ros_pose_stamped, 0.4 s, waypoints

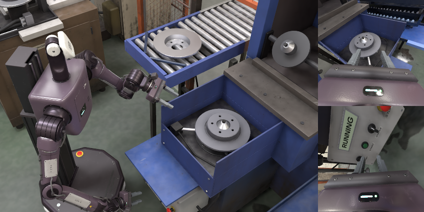R 400 -121 387, 64 64 -43, 9 -62 -78, 35. L 545 78 980, 87 -7 -48, -20 -96 -21, 60. Camera 691 -1074 2149, -13 68 -72, 98 18 0
right_pose: {position: {x: 0.3998, y: -0.1208, z: 0.3867}, orientation: {x: -0.838, y: 0.112, z: -0.325, w: 0.424}}
right_gripper: {position: 0.0350}
left_pose: {position: {x: 0.5454, y: 0.0784, z: 0.9801}, orientation: {x: -0.850, y: 0.138, z: -0.507, w: 0.038}}
left_gripper: {position: 0.0604}

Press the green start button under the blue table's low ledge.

right_pose: {position: {x: 0.3732, y: -0.1472, z: 0.3989}, orientation: {x: -0.836, y: 0.111, z: -0.328, w: 0.426}}
right_gripper: {position: 0.0596}
left_pose: {position: {x: 0.5457, y: 0.0785, z: 0.9799}, orientation: {x: -0.850, y: 0.138, z: -0.506, w: 0.039}}
left_gripper: {position: 0.0606}
